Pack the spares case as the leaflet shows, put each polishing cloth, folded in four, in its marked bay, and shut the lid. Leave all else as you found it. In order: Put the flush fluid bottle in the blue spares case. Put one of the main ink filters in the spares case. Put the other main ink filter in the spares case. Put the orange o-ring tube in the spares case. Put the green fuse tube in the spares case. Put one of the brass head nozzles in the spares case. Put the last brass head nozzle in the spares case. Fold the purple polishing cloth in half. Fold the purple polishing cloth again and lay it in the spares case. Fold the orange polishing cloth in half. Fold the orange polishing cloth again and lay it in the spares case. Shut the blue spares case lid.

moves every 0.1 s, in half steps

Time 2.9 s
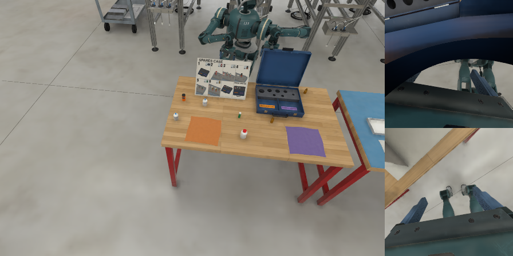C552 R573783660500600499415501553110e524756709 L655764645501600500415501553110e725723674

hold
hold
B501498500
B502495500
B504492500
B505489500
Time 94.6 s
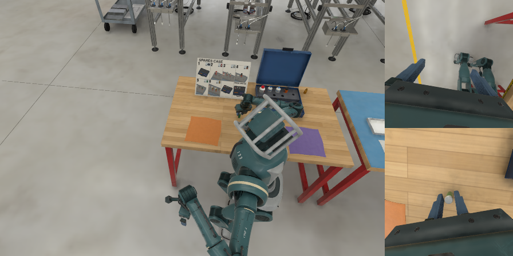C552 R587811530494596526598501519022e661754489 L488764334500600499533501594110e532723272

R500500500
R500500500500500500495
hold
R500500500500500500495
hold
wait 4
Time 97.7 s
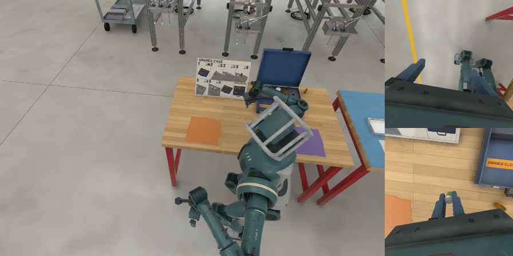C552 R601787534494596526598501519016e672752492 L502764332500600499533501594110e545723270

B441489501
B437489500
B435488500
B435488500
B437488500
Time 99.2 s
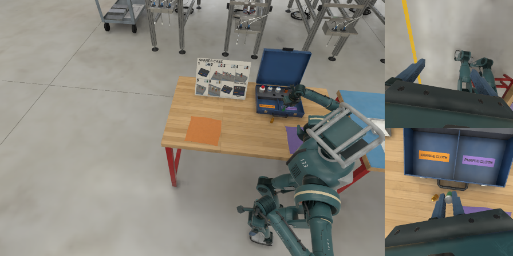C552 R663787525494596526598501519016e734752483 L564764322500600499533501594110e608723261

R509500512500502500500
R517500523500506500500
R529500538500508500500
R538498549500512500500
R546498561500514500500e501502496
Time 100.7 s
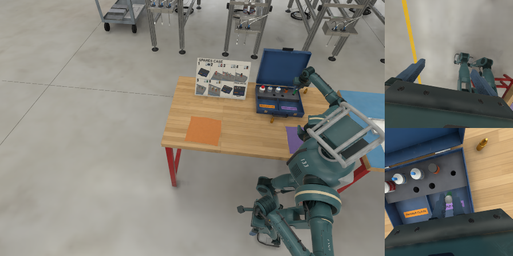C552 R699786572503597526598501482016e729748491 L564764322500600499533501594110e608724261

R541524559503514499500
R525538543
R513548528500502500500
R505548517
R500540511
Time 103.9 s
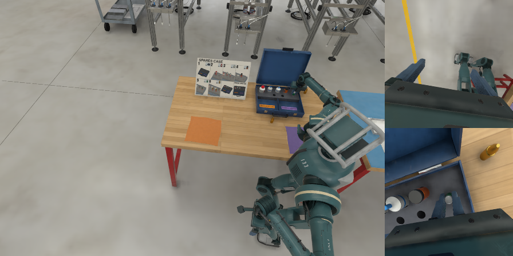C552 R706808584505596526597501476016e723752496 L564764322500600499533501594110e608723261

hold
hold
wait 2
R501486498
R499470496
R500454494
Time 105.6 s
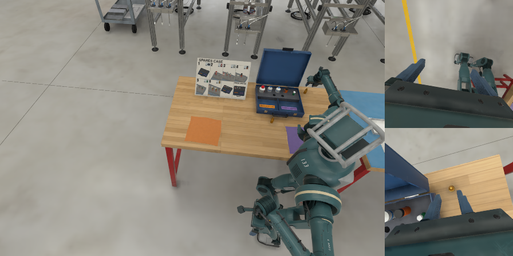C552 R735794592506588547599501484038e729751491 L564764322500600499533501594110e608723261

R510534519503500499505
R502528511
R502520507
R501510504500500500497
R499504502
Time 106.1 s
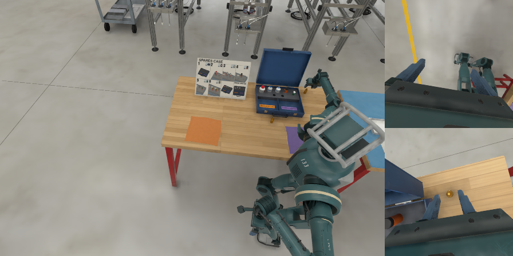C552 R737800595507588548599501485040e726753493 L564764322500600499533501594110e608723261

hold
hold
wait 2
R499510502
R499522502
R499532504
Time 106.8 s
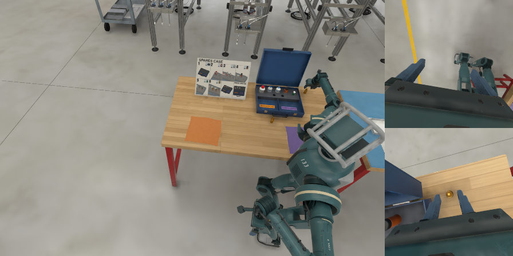C552 R737803596507588547599501484040e726754493 L564764322500600499533501594110e608723261

R501536504
R501534504
R501528504
R501522504
R501516503
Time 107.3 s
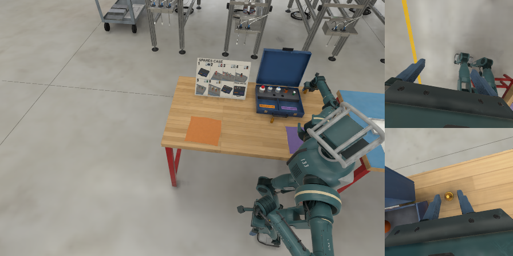C552 R737811597507588547599501484040e723757495 L564764322500600499533501594110e608723261

R500510500
hold
hold
hold
R500500500500500500494
hold
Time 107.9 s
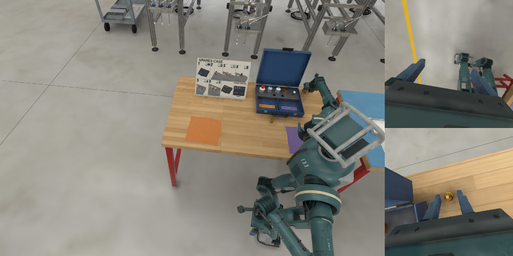C552 R737812597507588547599501484040e723757495 L564764322500600499533501594110e608723261

R500500500500500500494
R500500500500500500494
hold
R500500500500500500494
hold
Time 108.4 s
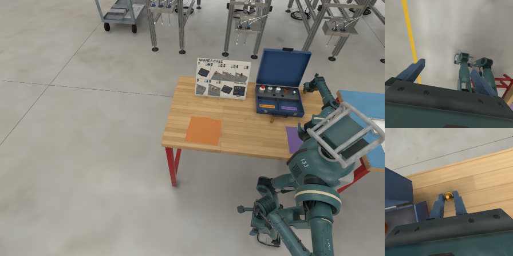C552 R737812597507588547599501484022e723757495 L564764322500600499533501594110e608723261

R500500500500500500494
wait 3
R500500500500500500494
hold
hold
R501486498
R500470494
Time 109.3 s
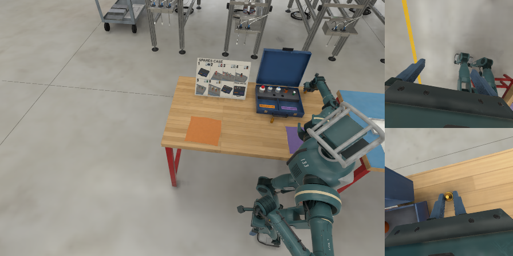C552 R737810597507588548599501484020e723757495 L564764323500600499533501594110e608723261

R498450489
R497438484
R492424480
R481420476
R454438473
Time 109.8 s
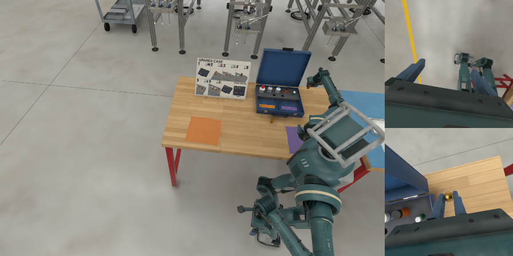C552 R735794592507588548599501484020e729751490 L565764322500600499533501594110e608723261

R427462474500498500500
R411482475
R406494477499498502500
R404500477499498502500e497508501
R402502476
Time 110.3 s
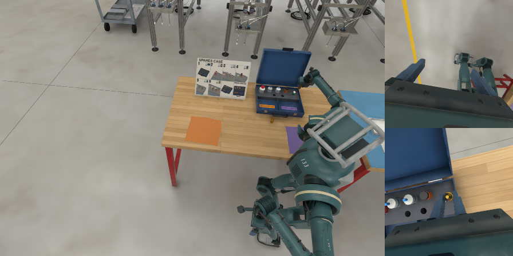C552 R710789585506588548599501486020e732751487 L565764322500600499533501594110e608723261

R402500476500498500500
R407500475498496499500
R412504479
R421512485499498502500
R441528492e486506516
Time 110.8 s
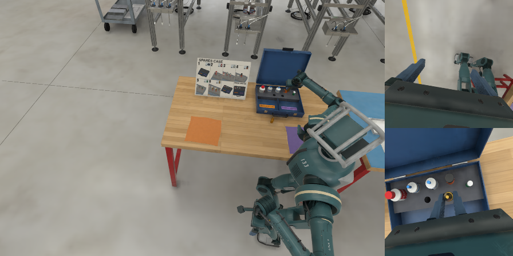C552 R687790579505588548599501488020e728750491 L564764322500600499533501594110e608723261

R464542500e490510511
R480546503e490508509
R490542505e494504506
R494532504e497504503
R499522504
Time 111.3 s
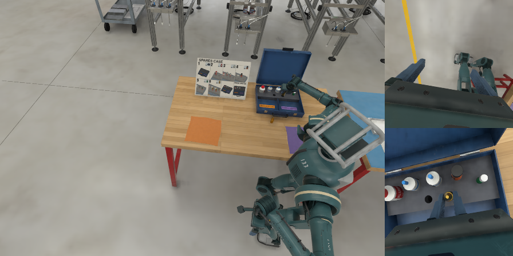C552 R682801580505588548599501488020e726751494 L564764323500600499533501594110e608724261

R499510504
R499506502
hold
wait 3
R498500499
R498502499
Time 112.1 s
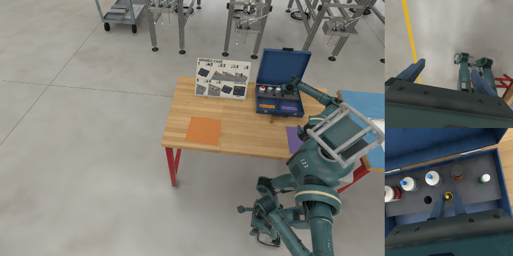C552 R682802580505588548599501488020e726752494 L564764322500600499533501594110e608723261

R500504500
R500506500
R500506500
R500506500
R500508500
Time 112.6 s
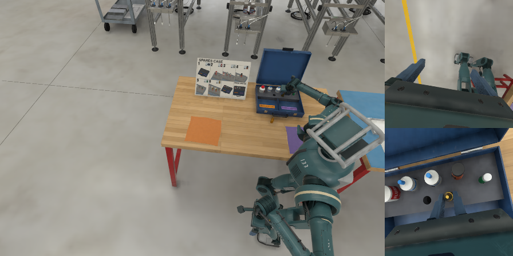C552 R682804581505588548599501488020e726752494 L564764322500600499533501594110e608723261

R500512500
R500514500
R500514500
R500512500
R500508500
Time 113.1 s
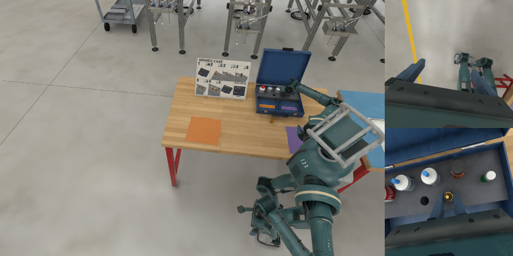C552 R682808581505588548599501488020e726752494 L564764322500600499533501594110e608723261

hold
hold
hold
R500500500500500500515
R500500500500500500509
hold
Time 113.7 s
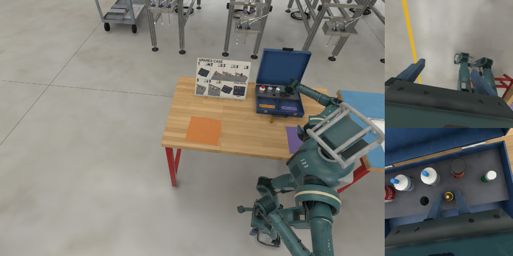C552 R682808581505588548599501488029e726752494 L564764322500600499533501594110e608723261

hold
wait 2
R499488496
R499474491
R496458486
R495450479500500500504
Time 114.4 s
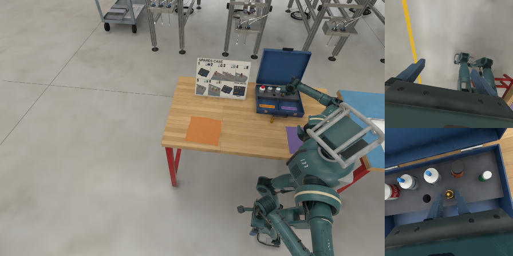C552 R682804579505588548599501488029e727751493 L564764322500600499533501594110e608723261

R487446464498498499500e510500489
R478450448496496499500e508502488
R464468434492494499500e508500490
R454486426489494500500e506498494
R452498421489494500500e503500497
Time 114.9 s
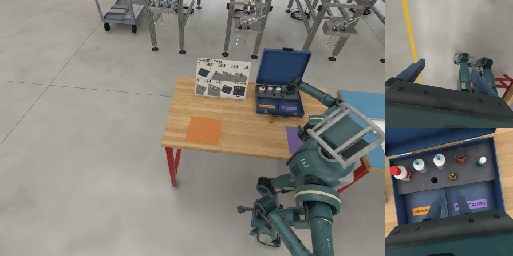C552 R675793564503590544600501492033e729751490 L564764322500600499533501594110e608724261

R450498419489494500500e501500498
R450498419489492500500e500500500
R450500419489492500505e496500505
R452500419489492500500e493500508
R452498421489494500500e488498515
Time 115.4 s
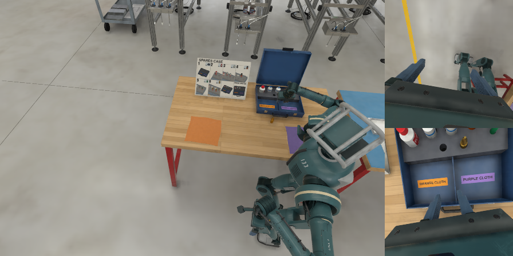C552 R662792543500593536600500498038e729751491 L564764322500600499533501594110e608723261

R450498421487494500500e484498520
R453498422487492500500e482498521
R456498427489492500500e479496522
R461506435491494501500
R469518449493496502500
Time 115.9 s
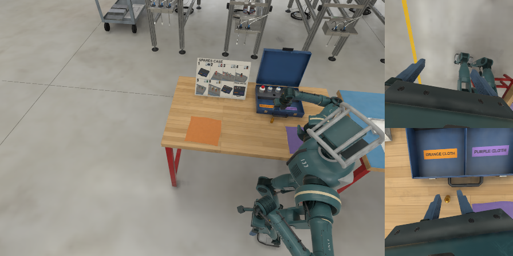C552 R650792523498596527600500504038e724750496 L564764322500600499533501594110e608723261

R479532463
R489538477
R496536488
R498528493
R499520497
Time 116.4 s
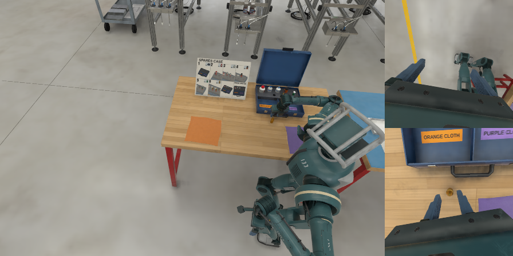C552 R647801516498597526600501505038e723748497 L564764322500600499533501594110e608723261

R498510499
R500504500
hold
hold
hold
R500514500e501506498
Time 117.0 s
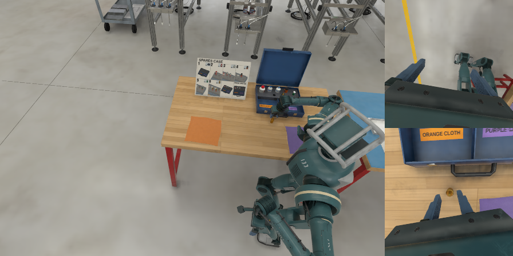C552 R647802516498597525600501505038e723748497 L564764322500600499533501594110e608723261

R500528500e500506500
R499536502
R502538501
R502532501
R501524498
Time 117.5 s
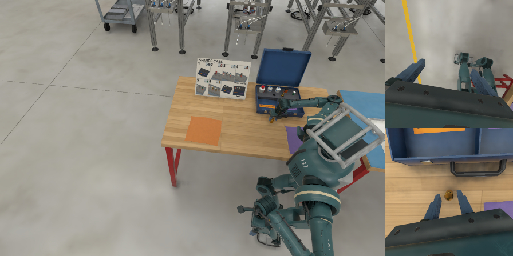C552 R647811516498597525600501505038e723748498 L564764322500600499533501594110e608723261

R500512500
hold
hold
hold
R500500500498500499494
hold
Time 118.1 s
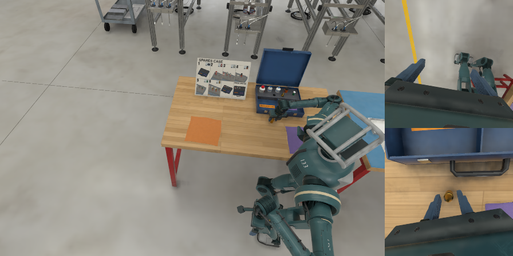C552 R647813516498597525600501505038e723748498 L564764322500600499533501594110e608724261

hold
hold
hold
R500500500500500500494
hold
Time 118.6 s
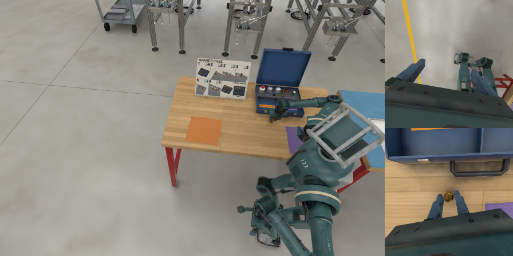C552 R647813516498597525600501505026e722748498 L564764322500600499533501594110e608724261

R500500500500500500494
hold
R500500500500500500494
hold
R500500500500500500494
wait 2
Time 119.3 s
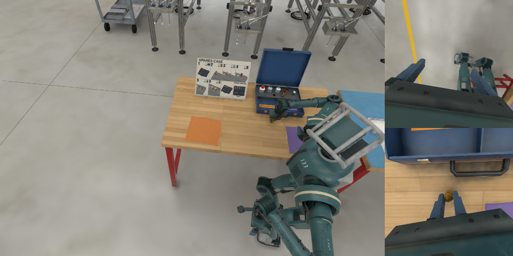C552 R647813516498597525600501505021e722748498 L564764322500600499533501594110e608724261

R501486498
R499470497
R500452500
R501438503e501510496
R503424510e499512497
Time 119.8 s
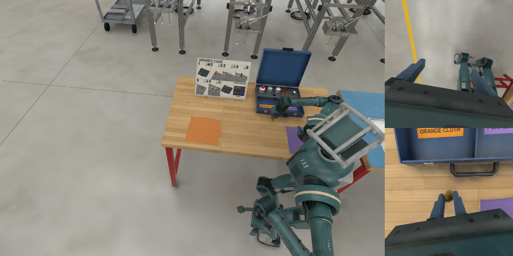C552 R647803516498597525600501505021e723749497 L564764322500600499533501594110e608723261

R505420523e495508502
R514444552500502500500e497502501
R523472578500506500500e503502499
R529490593501506498500
R528496595503506499500
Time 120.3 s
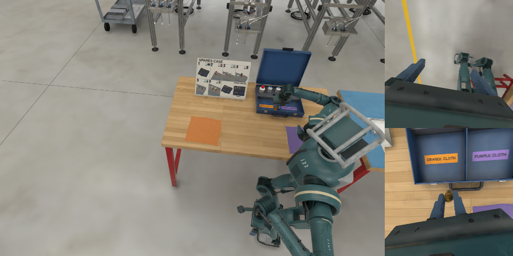C552 R652791532499597524600501502021e723749497 L565764323500600499533501594110e608724261

R527498592502506501500e494498506
R527498592502506501500e488502511
R526498594502506501500
R526500594503506499500
R526500594503506499500
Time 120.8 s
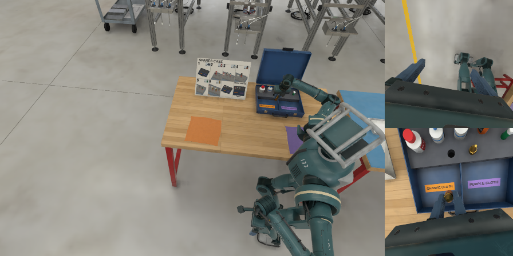C552 R659790556500597524600501497021e720748500 L564764322500600499533501594110e608724261

R528500595502506501500
R528504588502506501500e470496523
R522508580503506499500
R516524563
R512540545
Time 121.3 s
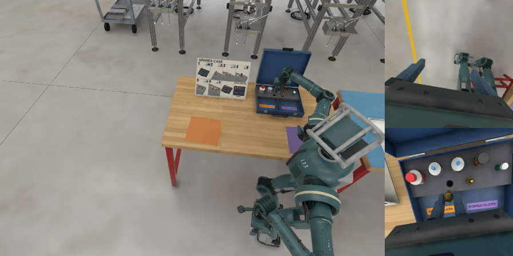C552 R665792577501597524600501492021e712746506 L565764323500600499533501594110e608724261

R508544526
R502540511
R501532504
R501522503
R499512502
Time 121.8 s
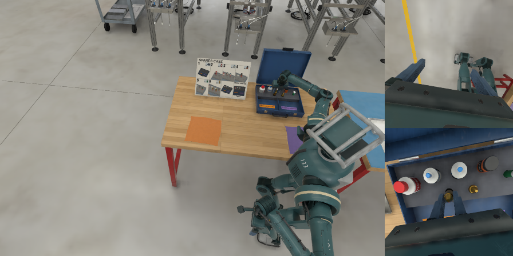C552 R666802582501597525600501492021e711745507 L564764322500600499533501594110e608724261

R499506502
hold
R500500500
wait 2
R500500500
R499502502
hold
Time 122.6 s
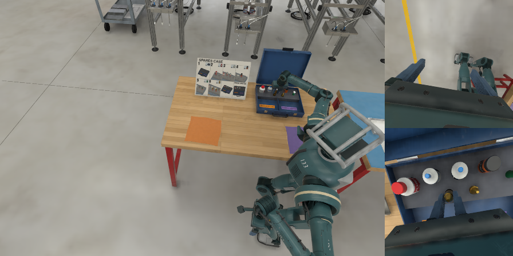C552 R666803582501597525600501492021e710745507 L564764322500600499533501594110e608724261

R500504500
R500504500
R500506500
R500508500
R500510500
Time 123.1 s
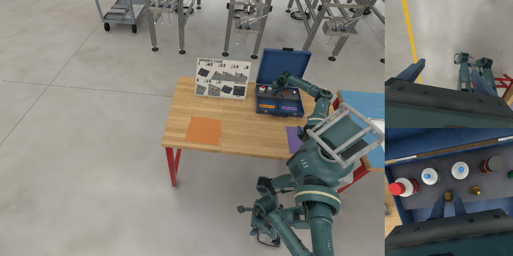C552 R666805582501597525600501492021e710745507 L564764322500600499533501594110e608724261

R500512500
R500514500
R500514500
R500514500
hold
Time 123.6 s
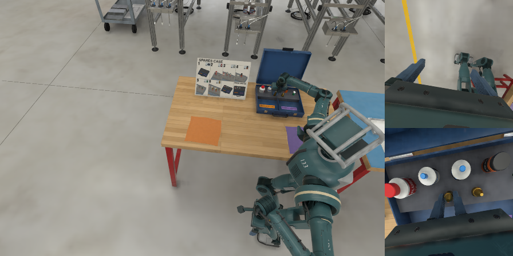C552 R666808582501597525600501492021e710745508 L564764322500600499533501594110e608724261

R500502500
hold
hold
R500500500500500500515
R500500500500500500509
hold
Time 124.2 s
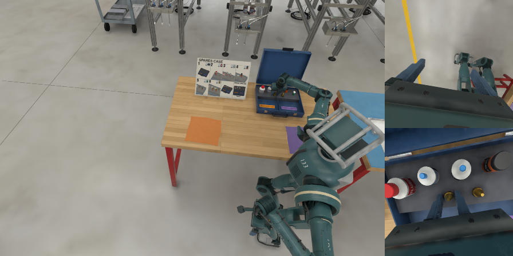C552 R666809582501597525600501492030e710745508 L564764322500600499533501594110e608724261

hold
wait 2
R499486497
R498470493
R500454489
R498442482500500500505e512508491
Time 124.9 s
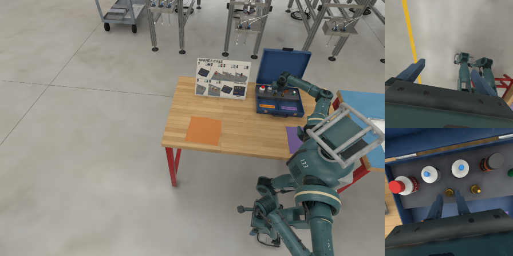C552 R665803581501597525600501492030e711745507 L564764322500600499533501594110e608724261

R499434466500498500500
R502436448502494501500
R509456427502488501500
R509474414504484499500
R510486406504482499500e555520447
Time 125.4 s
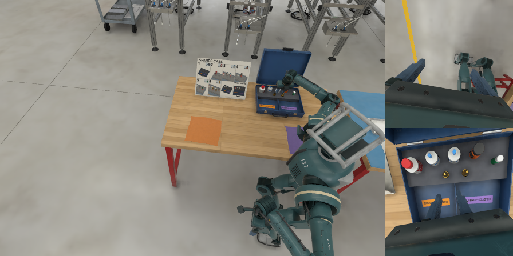C552 R667789566499596528600501500035e721748499 L565764322500600499533501594110e608723261

R508488405504482501504e552522444
R510488406504482501500e548520443
R510488406504482501506e542516443
R509490410502482501500e537516443
R507492415502484501500e531514447
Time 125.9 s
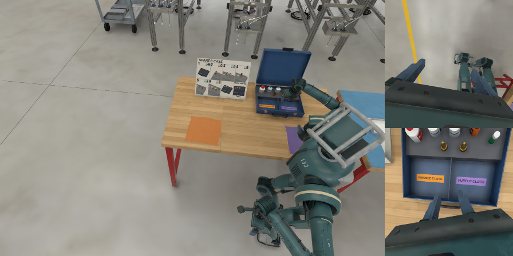C552 R669786541493595532599502516041e733753484 L564764322500600499533501594110e608723261

R506494424502486501500e528512452
R507494432502488501503e522512457
R505494444502490501500e518510462
R503496455502490501500e511506468
R503498473e507504481
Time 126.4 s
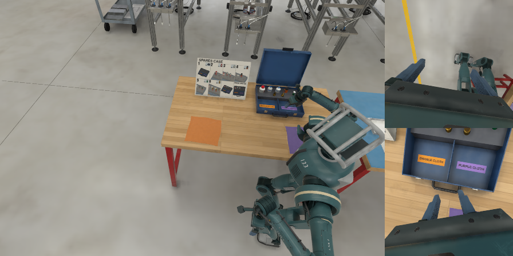C552 R670784524489593534596501527044e739756472 L564764322500600499533501594110e608723261

hold
R500500500498500499500
hold
hold
R496500501 B500500499
